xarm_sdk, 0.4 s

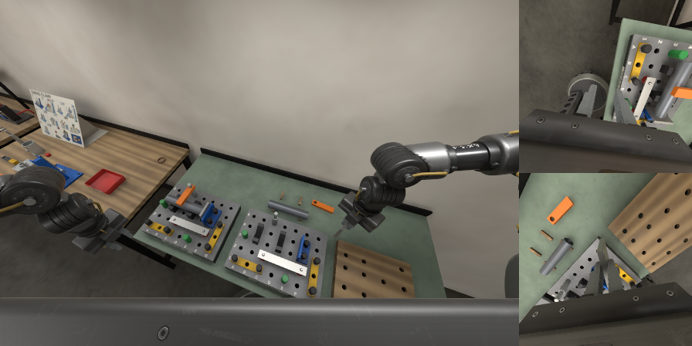R 363 -301 241, 1 -1 -100, -79 -61 0, 10. L 310 449 227, 0 0 -100, 91 -42 0, 32. Base. Head 0 51. Camera 127 0 810, 63 0 -78, 0 -100 0
right.set_servo_cartesian([363.5, -301.3, 240.6, -179.9, -0.6, -52.6])
right.set_gripper_position(74)
left.set_servo_cartesian([310.1, 449.0, 226.9, 179.9, 0.0, 65.2])
left.set_gripper_position(246)
base.move(0.0, 0.0, 0.0)
head.move(0.1, 51.1)

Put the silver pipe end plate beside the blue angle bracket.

right.set_servo_cartesian([345.2, -205.1, 233.3, -180.0, -0.1, -24.9])
right.set_gripper_position(0)
left.set_servo_cartesian([309.6, 449.4, 227.1, 179.9, 0.0, 65.2])
base.move(0.2, 0.0, 0.0)
